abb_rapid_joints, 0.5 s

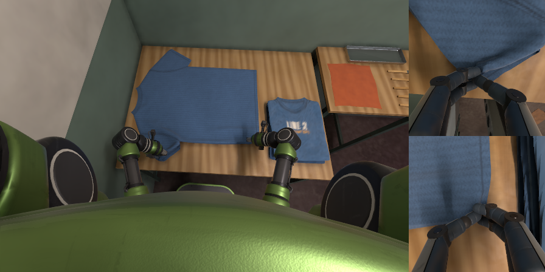R joints 17 -16 101 43 -85 62, 409 -228 27, 30 1 -95, 1 -100 0, 0, tips 0 -2 140, 12 2 143, -12 6 144. L joints 24 -22 109 38 -101 70, 298 243 33, 1 0 -100, 2 -100 0, 0, tips 0 2 141, 12 -3 144, -12 -4 144. Torso joints 734. Base. Camera 86 4 913, 35 3 -94, 7 -100 0
T_ROB_R: MoveAbsJ [16.9,-15.6,101.0,43.5,-85.3,62.3], vmax, fine, tool0;
T_ROB_R: g_MoveTo 0.0;
T_ROB_R: Set_thumb [0.0,-1.7,140.3];
T_ROB_R: Set_index [11.5,2.3,143.0];
T_ROB_R: Set_middle [-11.5,6.3,143.8];
T_ROB_L: MoveAbsJ [23.7,-22.1,108.7,37.6,-101.3,69.9], vmax, fine, tool0;
T_ROB_L: g_MoveTo 0.0;
T_ROB_L: Set_thumb [0.0,2.1,140.8];
T_ROB_L: Set_index [11.5,-3.2,144.3];
T_ROB_L: Set_middle [-11.5,-4.1,144.3];
Set_torso [733.9];
Set_base [0.0,0.0,0.0];

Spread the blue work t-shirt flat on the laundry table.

T_ROB_R: MoveAbsJ [16.9,-15.7,100.6,43.5,-84.9,61.9], vmax, fine, tool0;
T_ROB_R: Set_thumb [0.0,12.1,132.1];
T_ROB_R: Set_index [11.5,-9.1,136.8];
T_ROB_R: Set_middle [-11.5,-7.3,137.4];
T_ROB_L: MoveAbsJ [23.7,-21.9,107.4,37.4,-100.5,69.4], vmax, fine, tool0;
T_ROB_L: Set_thumb [0.0,-12.3,131.7];
T_ROB_L: Set_index [11.5,10.7,137.0];
T_ROB_L: Set_middle [-11.5,10.9,136.4];
Set_base [0.1,0.0,0.0];
